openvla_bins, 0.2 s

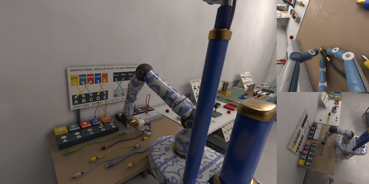R 74 281 1091, 60 45 66, -52 85 -11, 25, tips 0 -21 147, 18 9 146, -18 10 146. Base. Camera 611, 6 -95 -30

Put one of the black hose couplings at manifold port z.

128 128 128 128 128 128 35 128 133 128 125 126 129 131 126 128 128 128 128
